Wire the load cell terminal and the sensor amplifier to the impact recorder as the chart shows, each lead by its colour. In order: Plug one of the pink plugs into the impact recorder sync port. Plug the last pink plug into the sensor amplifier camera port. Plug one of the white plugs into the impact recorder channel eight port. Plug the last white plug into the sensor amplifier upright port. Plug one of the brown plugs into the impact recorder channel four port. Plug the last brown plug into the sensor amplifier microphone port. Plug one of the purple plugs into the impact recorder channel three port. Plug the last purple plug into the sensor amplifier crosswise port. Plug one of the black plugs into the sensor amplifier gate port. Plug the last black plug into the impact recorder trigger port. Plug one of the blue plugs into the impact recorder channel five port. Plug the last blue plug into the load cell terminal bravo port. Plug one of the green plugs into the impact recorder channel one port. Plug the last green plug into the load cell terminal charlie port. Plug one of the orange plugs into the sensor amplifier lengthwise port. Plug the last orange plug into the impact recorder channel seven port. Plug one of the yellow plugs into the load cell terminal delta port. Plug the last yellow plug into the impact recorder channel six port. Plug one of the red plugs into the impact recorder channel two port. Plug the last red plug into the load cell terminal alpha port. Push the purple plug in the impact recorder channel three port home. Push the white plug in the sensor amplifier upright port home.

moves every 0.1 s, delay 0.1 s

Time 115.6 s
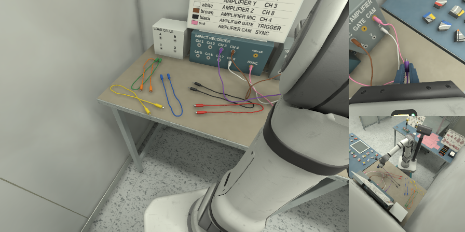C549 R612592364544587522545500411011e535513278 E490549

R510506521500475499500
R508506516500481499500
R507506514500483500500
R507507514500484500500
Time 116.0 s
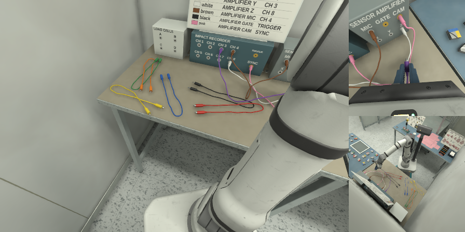C549 R616595372535587536571500430011e540514283 E490549

R507510516500484500500
R508512518500485500500
R510514518500486500500
R510514519501486500500
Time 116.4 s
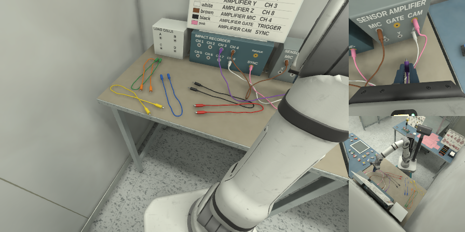C549 R620600379526587542585500448011e546515290 E490549

R511516525501487500500
R513518531500490500500
R511516528500494500500
R508510519
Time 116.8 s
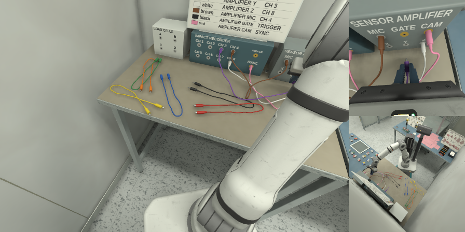C549 R625607391519587546592500461011e556520300 E490549

R504503508
hold
R499500500
hold
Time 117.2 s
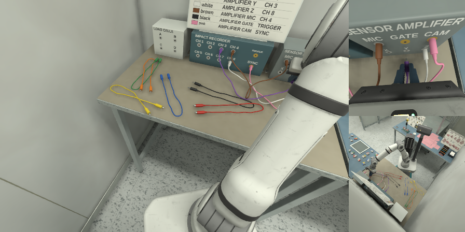C549 R626608393519586547592500461011e557521302 E490549

R500500500
hold
R502499502
R506499507
R508499511
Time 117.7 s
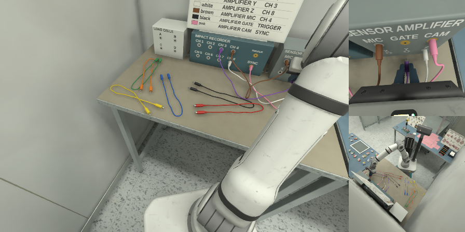C549 R627608395519586546592500461011e558522303 E490549

R507500511
R505500510
R504500509
R504500509501500499500
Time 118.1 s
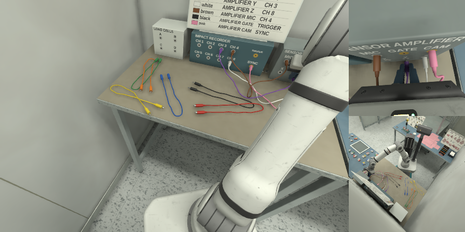C549 R629608399519587546592501462011e561524307 E490549

R505502511
R505502510
R504502508
R503501504501500499500
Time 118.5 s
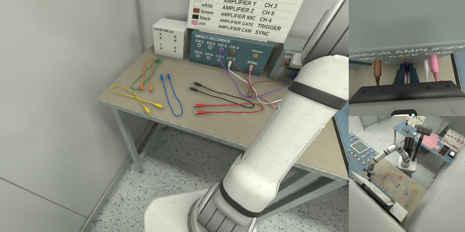C549 R630608401519587546592500462011e562525308 E490549

R501501500
R500500497
hold
hold
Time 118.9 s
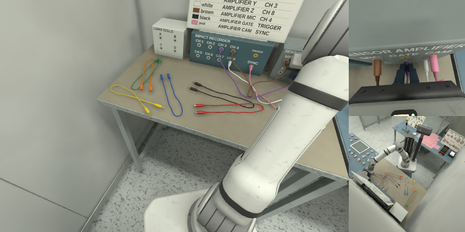C549 R630608400520586547592500462011e561524307 E490549

R500500497499500500511
hold
hold
hold
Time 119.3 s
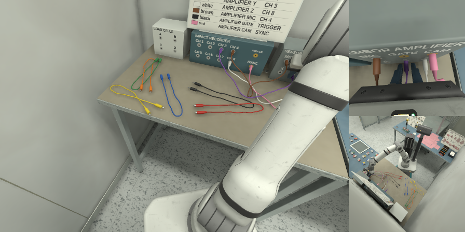C549 R630608399520586546592500462022e561524307 E490549

R499499499
R497493494
R493486488
R484478481500497500500
R473474477500494500500
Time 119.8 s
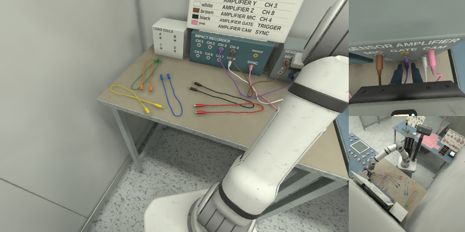C549 R627604396519586547593500462022e556521301 E490549

R458476480500488500500
R446481486500481500500
R439486491500477501500
R436488495499475501500
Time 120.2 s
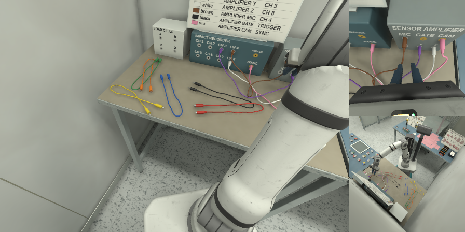C549 R608595388509586550599499483022e544515289 E490549

R435492501499472500500
R435496505500470500500
R437500510500468501500
R438504512499468501500
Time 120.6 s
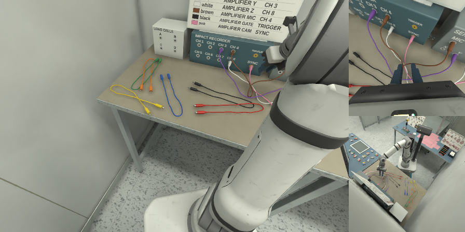C549 R580591389488586549597499525022e539514286 E490549

R438508513499469500500
R436510510500471500500
R437513507500474501500
R440517504500478501500
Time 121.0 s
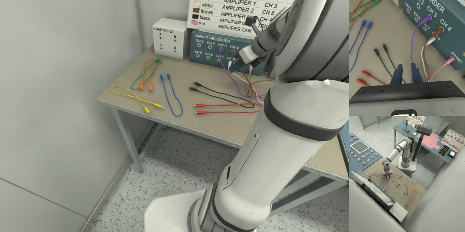C549 R553595394469587538577499564022e537514290 E490549

R447522504500483501500
R457526506500487501500
R473524507500493501500
R486518505
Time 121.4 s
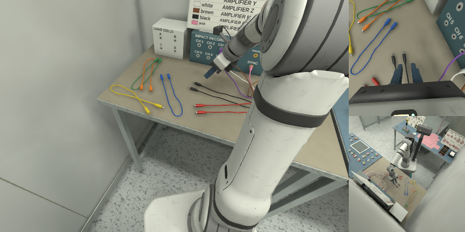C549 R532605396460587530560500580022e536516296 E490549

R495509503500499500500
R498503501
hold
hold
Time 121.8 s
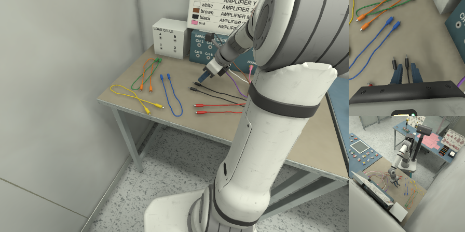C549 R530608397460587529559500581022e536516298 E490549

R497507502
R494514504
R494517504500499500500
R495517503
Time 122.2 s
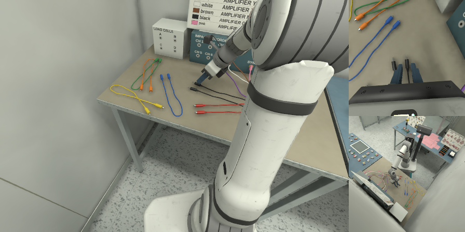C549 R528612398460587529559500581022e536517301 E490549

R497514502
R499509501
R500504500
hold
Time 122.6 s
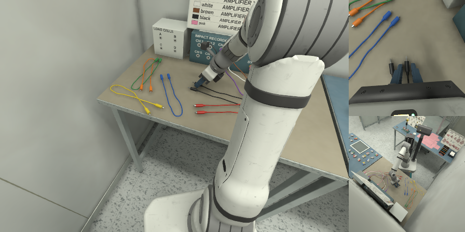C549 R527617399459587529558500581022e536518304 E490549

hold
R500502500500500500478
hold
hold
hold
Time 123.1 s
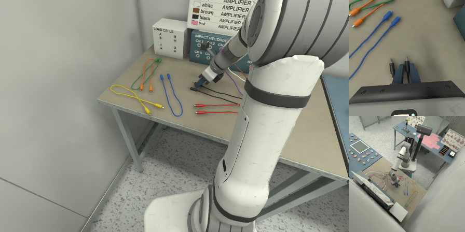C549 R527617399459587529558500581012e536518304 E490549

hold
hold
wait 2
R502494499
R504483498
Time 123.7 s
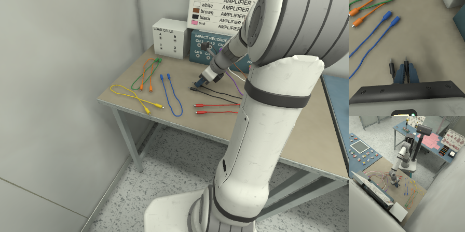C549 R527617398459587529558500581011e536518303 E490549

R509468496500501500500
R515459494500504500500
R528458493500509500500
R539459493500514500500
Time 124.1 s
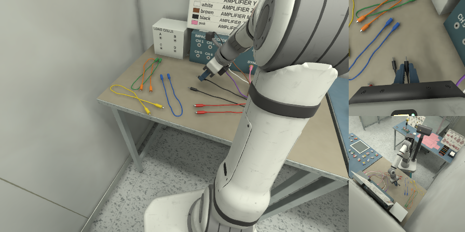C549 R532603397461587531562500579011e536515294 E490549

R547462493500518500500
R550466492500521500500
R554471492500524500500
R557476491500526500500
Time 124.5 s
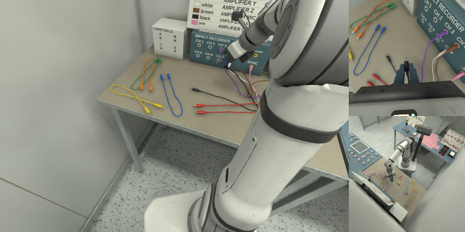C549 R553587393471586541582500558011e536513285 E490549

R559484490500528500500
R561492489500530500500
R562499490500531499500
R563504490500530499500
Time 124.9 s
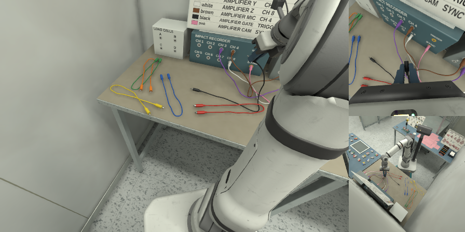C549 R579581389490586550598501519011e537513282 E490549

R563509491500528499500
R563513493500526499500
R561516496500523500500
R557519500500519500500
